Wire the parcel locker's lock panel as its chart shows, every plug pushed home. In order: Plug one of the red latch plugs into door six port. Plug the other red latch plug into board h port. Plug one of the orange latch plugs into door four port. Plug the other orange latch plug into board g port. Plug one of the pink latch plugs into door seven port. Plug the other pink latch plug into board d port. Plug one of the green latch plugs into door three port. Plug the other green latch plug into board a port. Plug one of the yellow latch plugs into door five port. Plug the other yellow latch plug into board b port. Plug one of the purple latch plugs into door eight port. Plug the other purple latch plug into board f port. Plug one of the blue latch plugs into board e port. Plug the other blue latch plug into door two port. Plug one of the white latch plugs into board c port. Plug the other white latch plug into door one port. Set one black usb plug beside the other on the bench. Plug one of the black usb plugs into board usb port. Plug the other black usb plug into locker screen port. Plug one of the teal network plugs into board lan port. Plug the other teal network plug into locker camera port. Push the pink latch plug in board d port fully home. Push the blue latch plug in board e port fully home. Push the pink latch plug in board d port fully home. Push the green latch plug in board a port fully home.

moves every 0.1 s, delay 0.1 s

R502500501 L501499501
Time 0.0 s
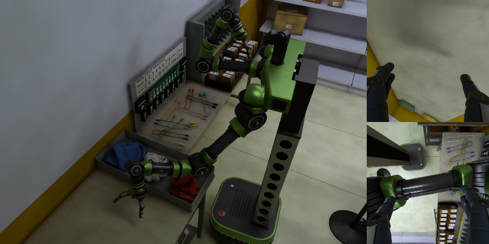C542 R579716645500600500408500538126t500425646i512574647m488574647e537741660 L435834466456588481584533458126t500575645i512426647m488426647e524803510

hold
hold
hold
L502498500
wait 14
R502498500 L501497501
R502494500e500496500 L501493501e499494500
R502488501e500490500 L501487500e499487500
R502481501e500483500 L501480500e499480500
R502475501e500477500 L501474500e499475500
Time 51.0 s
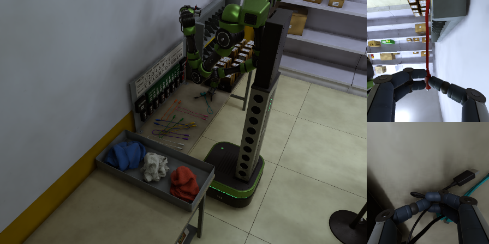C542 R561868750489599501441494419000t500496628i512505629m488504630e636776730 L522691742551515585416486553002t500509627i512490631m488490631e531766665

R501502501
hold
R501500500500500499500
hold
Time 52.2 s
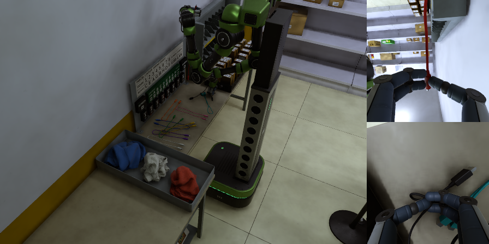C542 R562868751495600499440497420000t500496628i512505629m488504630e632777730 L522691742551515585416486553002t500509627i512490631m488490631e531766665

Rt500500497i500500498m500501498
Rt500489500i500510500m500511500
Rt500485501i500514501m500513500
Rt500483503i500517503m500516502
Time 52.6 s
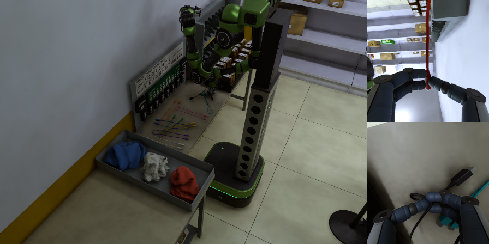C542 R562868751495600499440497420006t500488628i512511629m488511629e632777730 L522691742551515585416486553002t500509627i512490631m488490631e531766665

Ri500511502m500510502
Rt500496501i500505501m500505501
Ri500501500
R501498499t500499500i500499500
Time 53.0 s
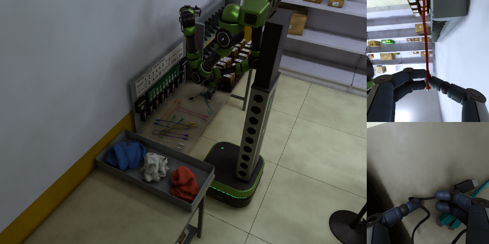C542 R561868751495600499440497420025t500479629i512521631m488520631e632777730 L522691742551515585416486553002t500509627i512490631m488490631e531766665

R501492499
R501485499
R500476500t500501500
R500468500t500501500
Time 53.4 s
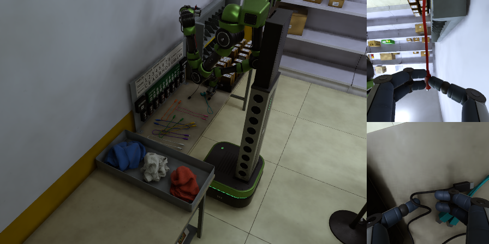C542 R562864750495600499440497420025t500478629i512520631m488520631e634777730 L522691742551515585416486553002t500509627i512490631m488490631e531766665

R500459500
R501451499
R501442499
R502442501499501500500
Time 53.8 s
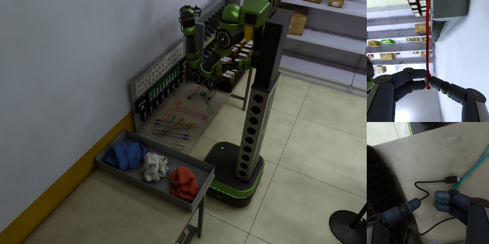C542 R561849751495600500440496420024t500479629i512520631m488520631e638776730 L522691742551514585416486553002t500509627i512490631m488490631e531766665

R505452505497502501500
R508462511494504503500
R513465517489505504500
R516461524485505506500
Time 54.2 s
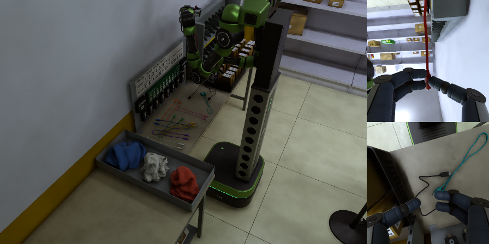C542 R564833754491599491437488423024t500479629i512520631m488520631e642775726 L522691742551514585416486553002t500509627i512490631m488490631e531766665

R520453529481502508500
R523447533479498511500
R525443535481491514500
R526442536485485517500
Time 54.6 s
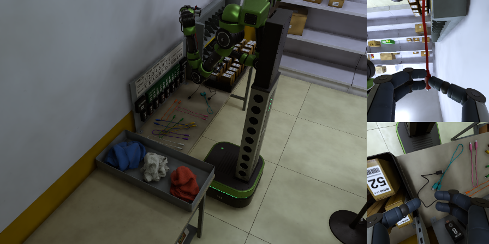C542 R570818763481594471441465427024t500479629i512520631m488520631e638774716 L522691742551514585416486553002t500509627i512490631m488490631e531766665

R526443536492480518500
R525446534499478517500
R522451529505480514500
R519458524508483511500
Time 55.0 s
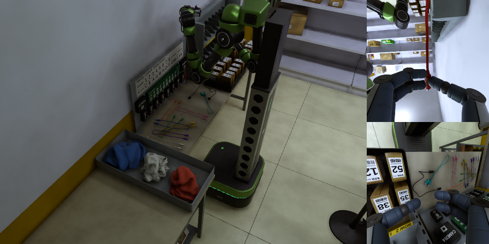C542 R577800774471587460466452419024t500479629i512520631m488520631e628776714 L522691742551515585416486553002t500509627i512490631m488490631e531766665

R515467518508488507500
R511476513507493505500
R507486507
hold
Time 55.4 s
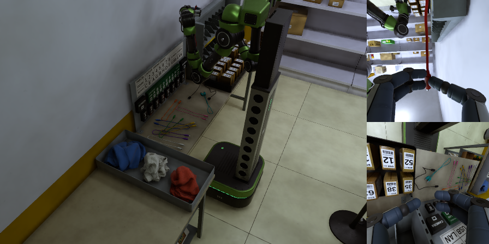C542 R581791780469588464479456413024t500479629i512520631m488520631e625776715 L522691742551515585416486553002t500509627i512490631m488490631e531766665

R502498500501499500500
hold
hold
hold
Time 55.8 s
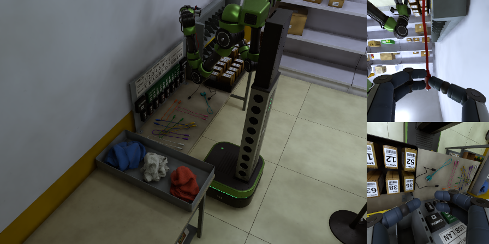C542 R581791780469588464480457412024t500479629i512520631m488520631e625776715 L522691742551515585416486553002t500509627i512490631m488490631e531766665

R500499499
hold
hold
hold
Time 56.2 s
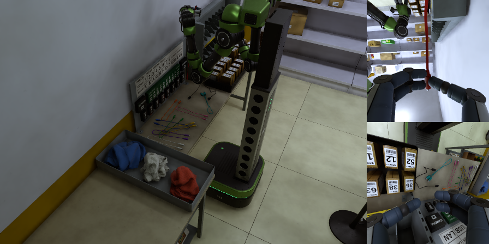C542 R581791780469588464479457412024t500479629i512520631m488520631e625776715 L522691742551515585416486553002t500509627i512490631m488490631e531766665

hold
hold
hold
hold
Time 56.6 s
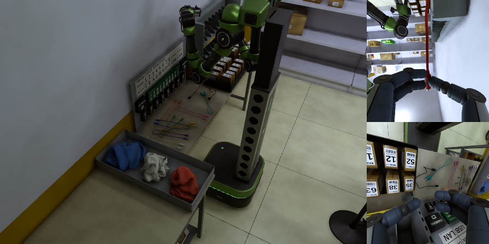C542 R581791780469588464479457412024t500479629i512520631m488520631e625776715 L522691742551515585416486553002t500509627i512490631m488490631e531766665

hold
hold
hold
hold
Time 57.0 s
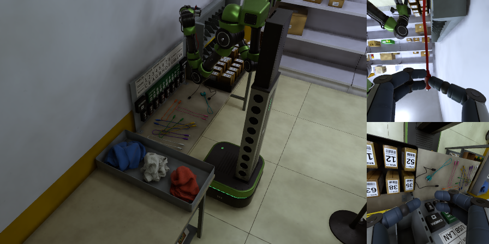C542 R581791780469588464479457412024t500479629i512520631m488520631e625776715 L522691742551515585416486553002t500509627i512490631m488490631e531766665

hold
hold
hold
hold
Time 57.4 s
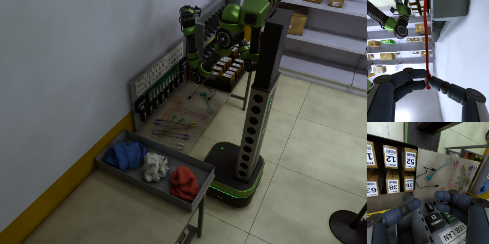C542 R581791780469588464479457412024t500479629i512520631m488520631e625776715 L522691742551515585416486553002t500509627i512490631m488490631e531766665

hold
hold
hold
hold
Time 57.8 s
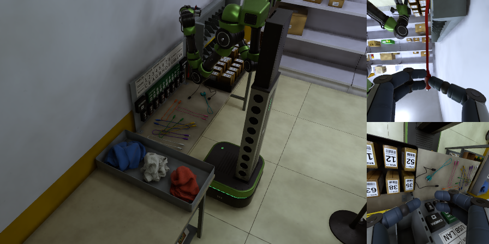C542 R581791780469588464479457412024t500479629i512520631m488520631e625776715 L522691742551515585416486553002t500509627i512490631m488490631e531766665

hold
hold
hold
hold
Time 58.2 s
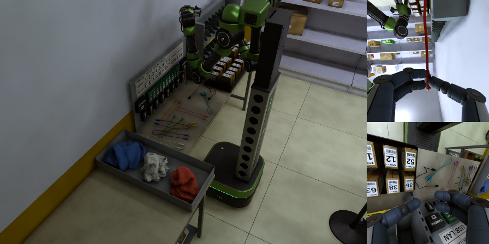C542 R581791780469588464479457412024t500479629i512520631m488520631e625776715 L522691742551515585416486553002t500509627i512490631m488490631e531766665

hold
hold
hold
hold
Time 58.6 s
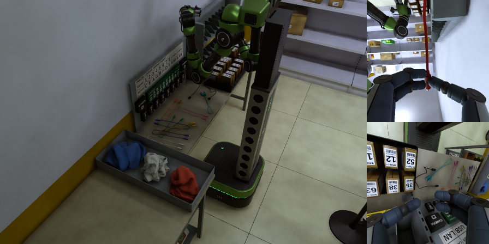C542 R581791780469588464479457412024t500479629i512520631m488520631e625776715 L522691742551515585416486553002t500509627i512490631m488490631e531766665

hold
hold
hold
hold
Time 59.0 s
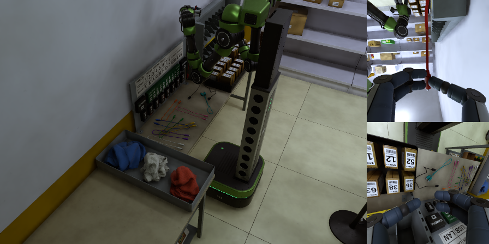C542 R581791780469588464479457412024t500479629i512520631m488520631e625776715 L522691742551515585416486553002t500509627i512490631m488490631e531766665

hold
hold
hold
hold
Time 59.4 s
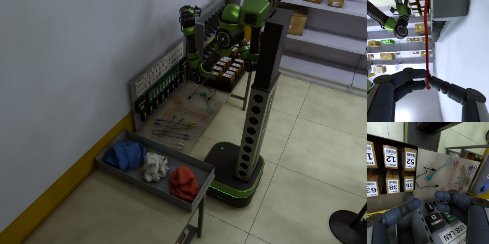C542 R581791780469588464479457412024t500479629i512520631m488520631e625776715 L522691742551515585416486553002t500509627i512490631m488490631e531766665

hold
hold
hold
hold
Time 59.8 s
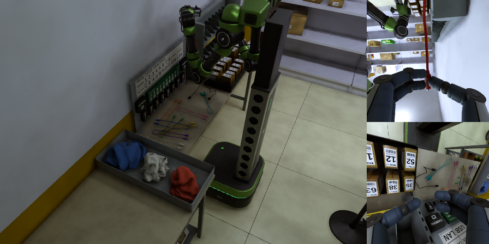C542 R581791780469588464479457412024t500479629i512520631m488520631e625776715 L522691742551515585416486553002t500509627i512490631m488490631e531766665

hold
hold
hold
hold
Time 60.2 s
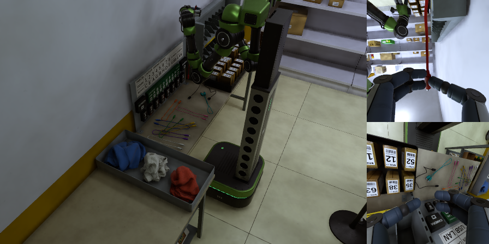C542 R581791780469588464479457412024t500479629i512520631m488520631e625776715 L522691742551515585416486553002t500509627i512490631m488490631e531766665

hold
hold
hold
hold
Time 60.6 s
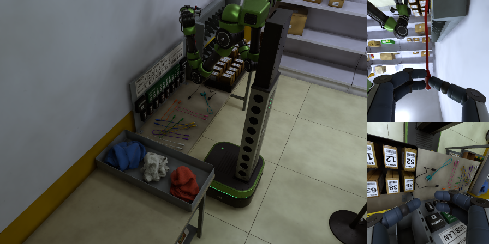C542 R581791780469588464479457412024t500479629i512520631m488520631e625776715 L522691742551515585416486553002t500509627i512490631m488490631e531766665

hold
hold
hold
hold
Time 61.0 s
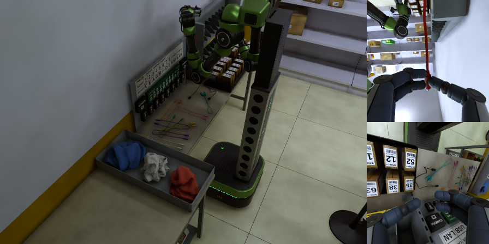C542 R581791780469588464479457412024t500479629i512520631m488520631e625776715 L522691742551515585416486553002t500509627i512490631m488490631e531766665

hold
hold
hold
hold
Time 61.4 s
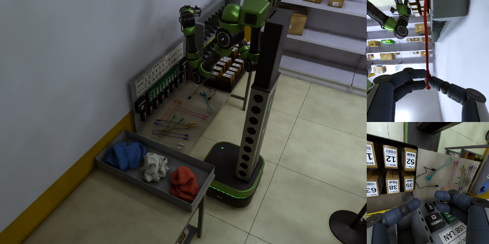C542 R581791780469588464479457412024t500479629i512520631m488520631e625776715 L522691742551515585416486553002t500509627i512490631m488490631e531766665

hold
hold
hold
hold
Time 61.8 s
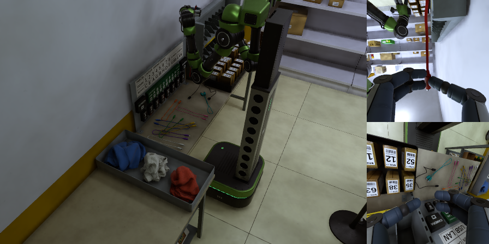C542 R581791780469588464479457412024t500479629i512520631m488520631e625776715 L522691742551515585416486553002t500509627i512490631m488490631e531766665

hold
hold
hold
hold
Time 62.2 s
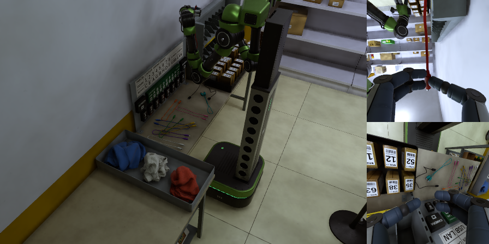C542 R581791780469588464479457412024t500479629i512520631m488520631e625776715 L522691742551515585416486553002t500509627i512490631m488490631e531766665

hold
hold
hold
hold
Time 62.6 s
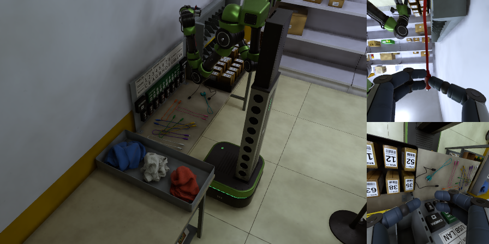C542 R581791780469588464479457412024t500479629i512520631m488520631e625776715 L522691742551515585416486553002t500509627i512490631m488490631e531766665

hold
hold
hold
hold
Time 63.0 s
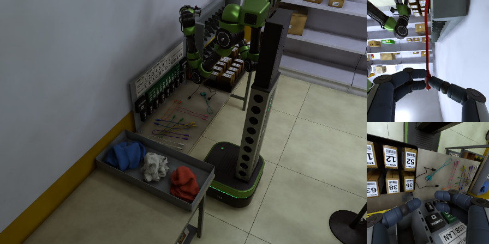C542 R581791780469588464479457412024t500479629i512520631m488520631e625776715 L522691742551515585416486553002t500509627i512490631m488490631e531766665

hold
hold
hold
hold
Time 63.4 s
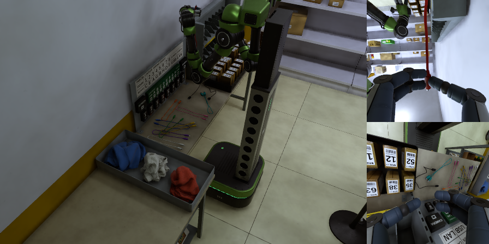C542 R581791780469588464479457412024t500479629i512520631m488520631e625776715 L522691742551515585416486553002t500509627i512490631m488490631e531766665

hold
hold
hold
hold
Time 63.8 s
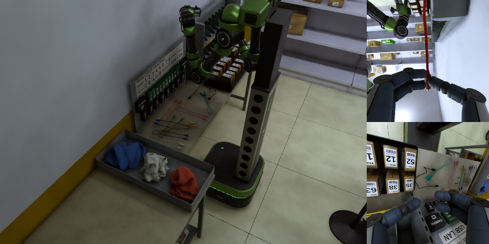C542 R581791780469588464479457412024t500479629i512520631m488520631e625776715 L522691742551515585416486553002t500509627i512490631m488490631e531766665

hold
hold
hold
hold
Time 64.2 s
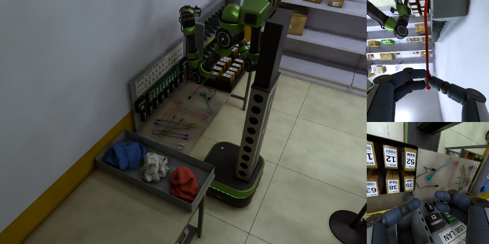C542 R581791780469588464479457412024t500479629i512520631m488520631e625776715 L522691742551515585416486553002t500509627i512490631m488490631e531766665

hold
L502501499
L508509498499501498500
L516519498497501496500
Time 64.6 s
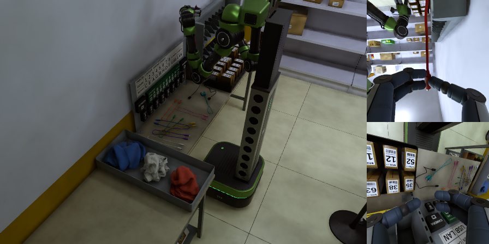C542 R581791780469588464479457412024t500479629i512520631m488520631e625776715 L523692742551515585416487553002t500509627i512490631m488490631e532766665

L526530498494502493500
L534540499491502490500
L540551500488502488500
L543559501485502486500
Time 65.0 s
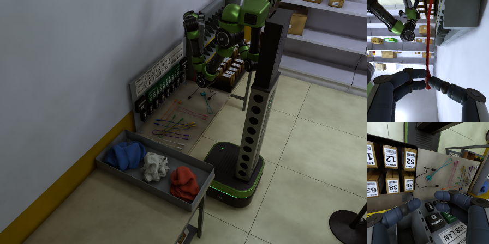C542 R581791780469588464479457412024t500479629i512520631m488520631e625776715 L532704742554516582417499555002t500509627i512490631m488490631e543772659

L546564501483502485500
L548566500482502485500
L550566497480502486500
L549566494479501488500
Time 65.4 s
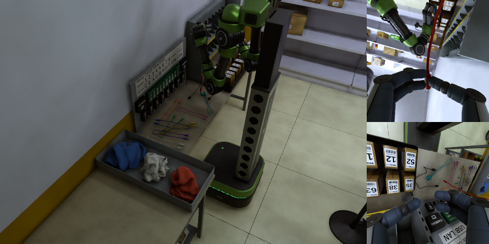C542 R581791780469588464479457412024t500479629i512520631m488520631e625776716 L550728743560523576420527554002t500509627i512490631m488490631e557777646

L540568491478497489500
L526570488477492490500
L502571487476485492500
L480570487477480493500
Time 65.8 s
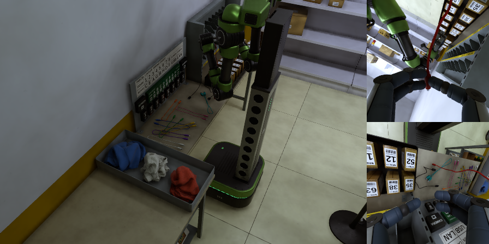C542 R581791780469588464479457412024t500479629i512520631m488520631e624776716 L557748740557534574421546540002t500509627i512490631m488490631e566778632

L462567487478476495500
L453563488480474496500
L449562489480473497500
L449562490480473498500
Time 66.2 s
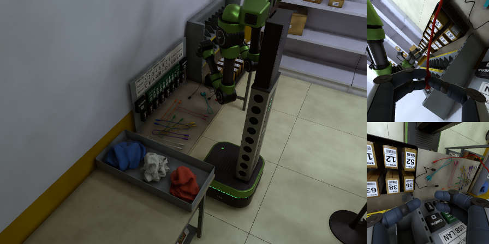C542 R581791780469588464479457412024t500479629i512520631m488520631e625776716 L543770736538549578418557504002t500509627i512490631m488490631e569778626

L451563491480475499500
L454565492480476500500
L458568493480478500500
L462571494479480501500
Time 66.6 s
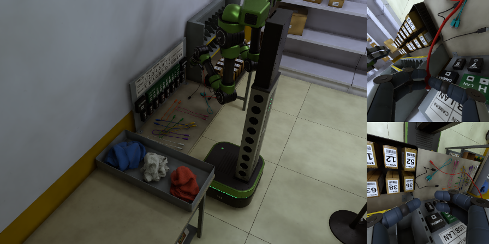C542 R581791780469588464479457412024t500479629i512520631m488520631e625776716 L525795734517568571423554466002t500509627i512490631m488490631e568778628

L465573496478482502500
L467574497478483502500
L468574498477485502500
L468574498476486501500
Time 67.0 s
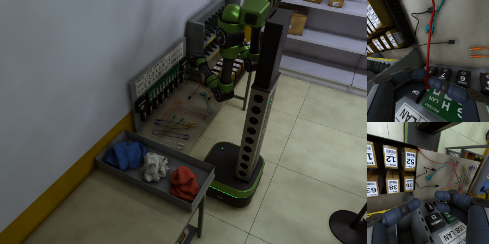C542 R581791780469588464479457412024t500479629i512520631m488520631e625776716 L515817733505582557430544443002t500509627i512490631m488490631e564778636

L468573499475487500500
L467571500474489500500
L467562503475491499500
L467552506478493498500
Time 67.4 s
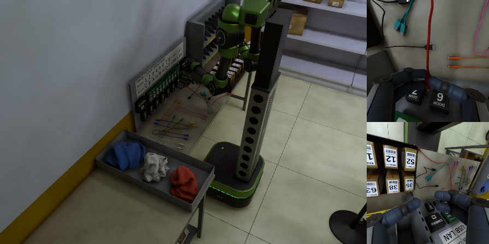C542 R581791780469588464479457412024t500479629i512520631m488520631e625776716 L502844733500596528440523423002t500509627i512490631m488490631e555776653

L469535508485495498500
L473521508
L482510506
hold
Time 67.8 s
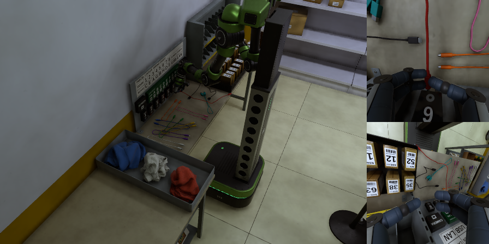C542 R581791780469588464479457412024t500479629i512520631m488520631e625776715 L494851735501598519443516419002t500509627i512490631m488490631e546770667

hold
hold
hold
hold
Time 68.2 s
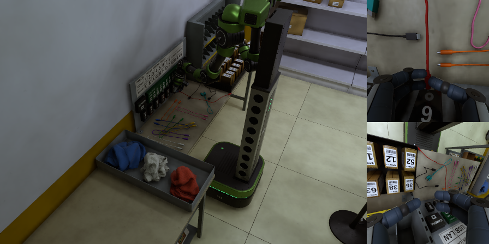C542 R581791780469588464479457412024t500479629i512520631m488520631e625776715 L494851736500598519443516419002t500509627i512490631m488490631e545770668

hold
hold
L500499499
hold
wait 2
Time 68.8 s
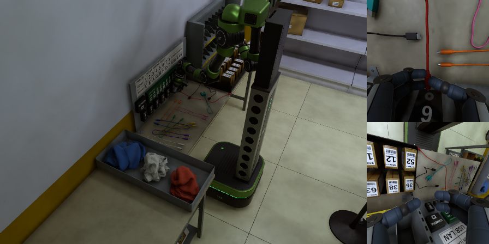C542 R581791780469588464479457412024t500479629i512520631m488520631e625776715 L494851736500598519443516419002t500509627i512490631m488490631e545770668

L499498499
L498497499499499500500
L497497499
L497497499
L496498500
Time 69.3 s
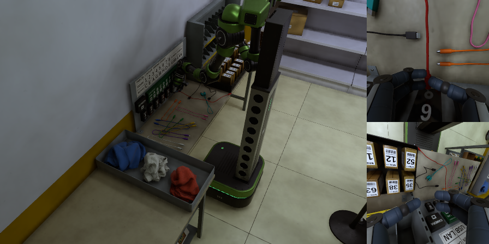C542 R581791780469588464479457412024t500479629i512520631m488520631e625776715 L493851736500598518444515419002t500509627i512490631m488490631e545769669

L496499501
L495499502
L495499502
L495499502
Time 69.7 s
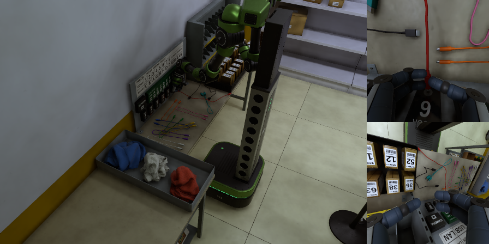C542 R581791780469588464479457412024t500479629i512520631m488520631e625776715 L491851736500598518444515419002t500509627i512490631m488490631e544768670

L494499503
L493499503
L492499504
L491499505
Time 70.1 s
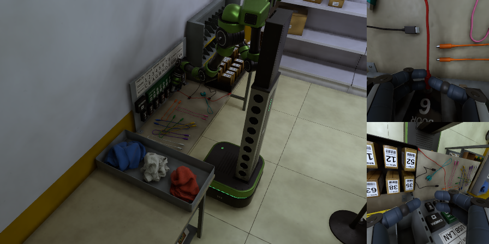C542 R582791780469588464480457412024t500479629i512520631m488520631e625776715 L490851737500598518444515419002t500509627i512490631m488490631e542767672

L490499505
L490499505501500501500
L491499505502500503500
hold
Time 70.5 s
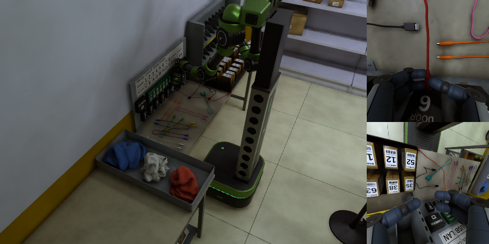C542 R582791780469588464480457412024t500479629i512520631m488520631e625776716 L488851738500598518444515419002t500509626i512489631m488490631e541766673

L496498502
L500498500
L503498498
hold
